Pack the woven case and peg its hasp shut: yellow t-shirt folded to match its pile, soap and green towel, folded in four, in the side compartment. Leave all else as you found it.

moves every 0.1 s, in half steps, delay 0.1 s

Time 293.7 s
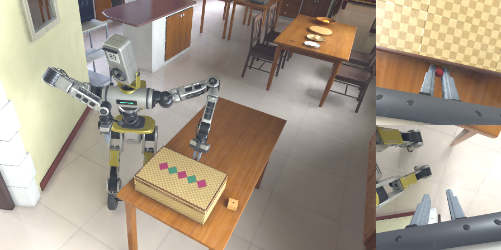C537 R409775567500600500498500400031e349681573 L537800558484595473413500549013e557711633

L498510500
L500508500
L500506498
L500506498
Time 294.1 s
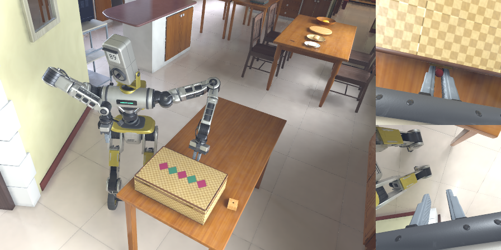C537 R409775567500600500498500400031e349681573 L536803558484595473413500549013e558712632

L500506500
hold
hold
hold
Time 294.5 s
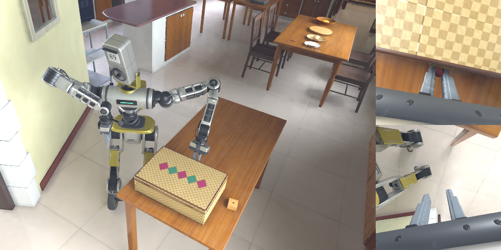C537 R409775567500600500498500400031e349681573 L536804558484595473413500549013e558712632

L500502500
hold
L500504500
L500504500
hold
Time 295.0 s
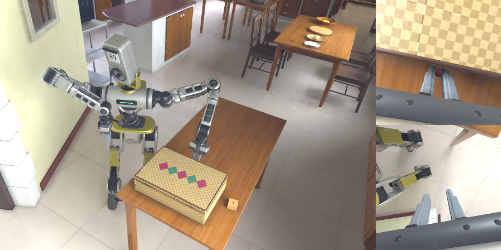C537 R409775567500600500498500400031e349681573 L536804558485595473413500549013e558712631

hold
L500500500500500500532
hold
hold
hold
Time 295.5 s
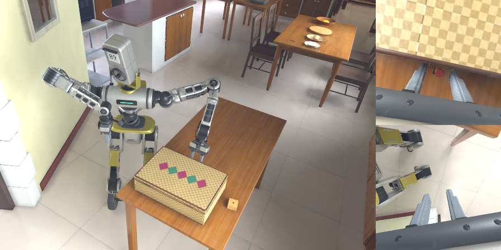C537 R409775567500600500498500400031e349681573 L536804558485595473413500549045e558712631

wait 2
L504488506496500502500
L507476512492500504500
L517470521486498507500
L527472527479496513500
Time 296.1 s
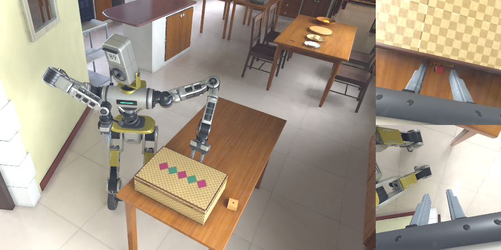C537 R410775567500600500498500400031e349681573 L537802559483594470413500549045e557710634

L535474528475496513500
L535476528475496513500
L531482525478494511500
L529490523480492509500
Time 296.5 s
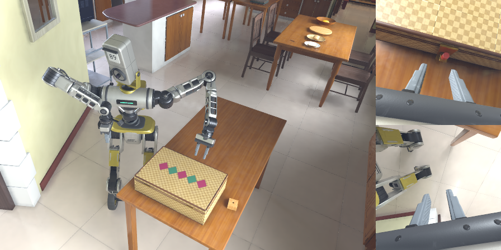C537 R409775567500600500498500400031e349681573 L544796565476586455411500547045e551709650

L527494523482492509500
L525492523482492509500
L525492525482492509500
L525492523482492507500
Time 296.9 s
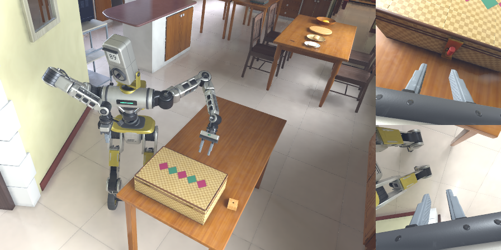C537 R410775567500600500498500400031e349681573 L550794570473576441409500541045e545717663

L515494515488494503500
hold
hold
hold
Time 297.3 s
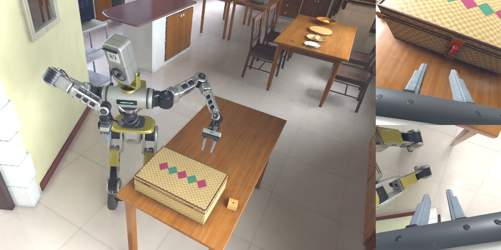C537 R409775567500600500498500400031e349681573 L553793573473569433407500537045e541723669

L512472503506498498540
L522442505512498497540
L526432509516498495540
L526434509514496495525e490456494
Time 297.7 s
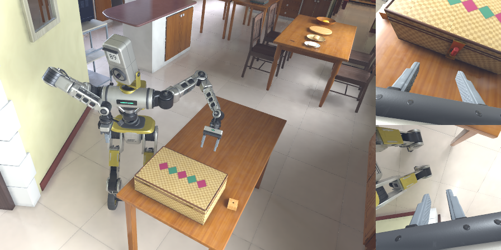C537 R410775567500600500498500400031e349681573 L555788574475572435407500536072e540718668

L528434507514496495500e492462492
L526438505512498495500
L516462503508498498500
hold
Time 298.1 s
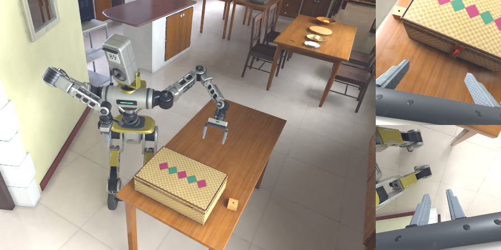C537 R409775567500600500498500400031e349681573 L561772576480580444406500534110e538709667

hold
hold
hold
hold
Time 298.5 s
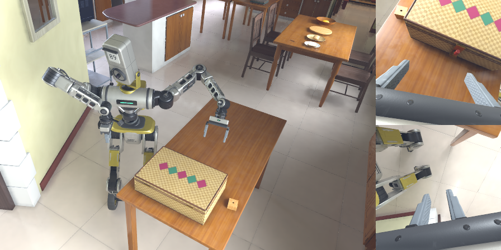C537 R409775567500600500498500400031e349681573 L562771576480581445406499533110e538708666

hold
hold
hold
hold
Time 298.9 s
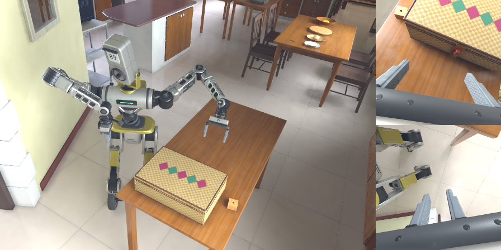C537 R409775567500600500498500400031e349681573 L562771576480581445406499533110e538708666

hold
hold
hold
hold
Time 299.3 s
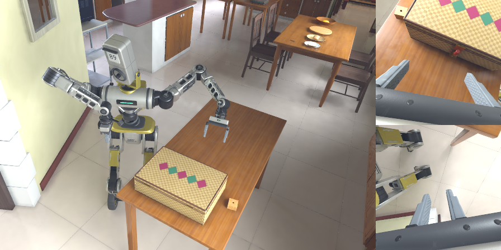C537 R409775567500600500498500400031e349681573 L562771576480581445406499533110e538708666

done
